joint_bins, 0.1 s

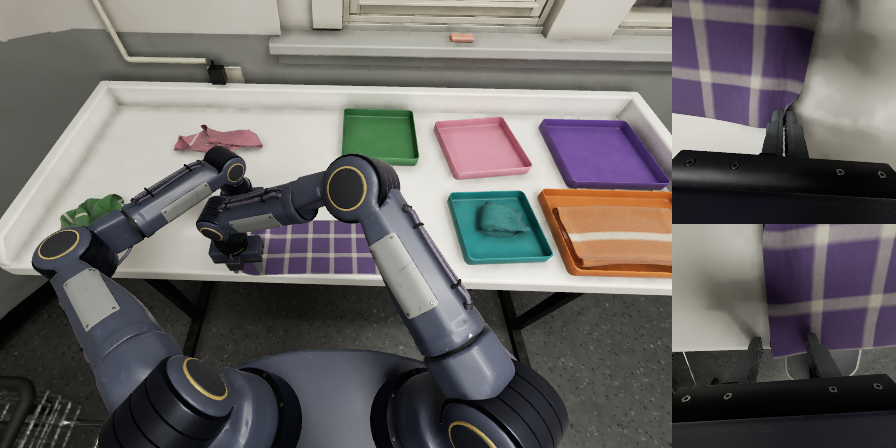R joints -34 84 27 65 -52 61 77, 399 226 14, 1 -2 -100, 3 -100 2, 49. L joints 46 82 74 86 -92 84 -138, 534 224 21, 0 -9 -100, -3 100 -9, 2. Torso joints 594. Base. Head 0 56. Camera 44 2 745, 56 0 -83, 0 -100 0

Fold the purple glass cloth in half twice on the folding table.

128 128 128 128 128 128 128 97 128 128 128 128 128 128 128 3 128 128 128 128 128 128
